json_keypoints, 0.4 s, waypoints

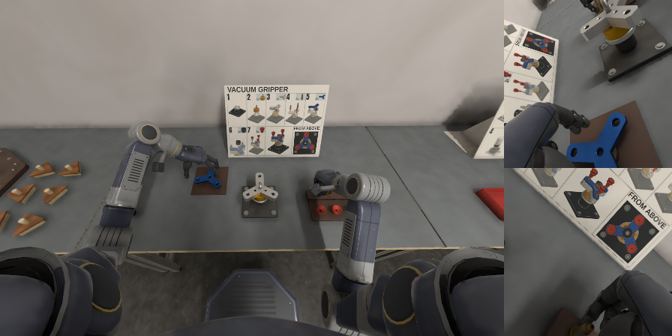R 424 -243 42, 0 0 -100, 100 9 0, 0, tips 15 37 124, 16 59 125, 6 44 72, -10 40 63, -21 39 57. L 495 196 60, 0 0 -100, -26 96 0, 96, tips 15 10 124, 23 -103 125, 6 -103 126, -10 -40 66, -22 -39 60. Base. Head 0 52. Camera 108 0 590, 61 0 -79, 0 -100 0
{"right": {"points": [424.4, -242.6, 162.4, 414.0, -244.1, 42.4, 434.0, -242.3, 42.4], "thumb": [15.2, 36.7, 124.3], "index": [15.7, 58.7, 125.3], "middle": [6.1, 43.8, 72.0], "ring": [-9.6, 40.2, 63.3], "little": [-20.9, 39.2, 57.1]}, "left": {"points": [495.5, 195.8, 180.5, 480.0, 252.1, 60.6, 510.4, 140.1, 60.3], "thumb": [15.2, 9.6, 123.5], "index": [23.4, -103.1, 125.2], "middle": [6.2, -103.5, 125.7], "ring": [-10.0, -40.0, 65.9], "little": [-21.6, -38.9, 59.5]}, "base": [0.0, 0.0, 0.000], "head": [0.000, 0.908]}

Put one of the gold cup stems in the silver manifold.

{"right": {"points": [424.3, -244.1, 170.5, 413.7, -244.4, 50.5, 434.1, -242.9, 50.5], "thumb": [16.0, 47.0, 121.2], "index": [16.8, 48.7, 122.2], "middle": [6.2, 43.9, 67.4], "ring": [-9.5, 40.2, 58.9], "little": [-19.9, 39.2, 55.1]}, "left": {"points": [494.4, 196.4, 181.0, 478.9, 252.7, 61.2, 509.3, 140.8, 60.9], "thumb": [15.3, 9.2, 124.0], "index": [23.2, -102.1, 125.4], "middle": [6.7, -104.1, 125.6], "ring": [-10.1, -40.2, 64.9], "little": [-21.4, -39.0, 59.7]}, "base": [0.0, 0.4, 0.000]}
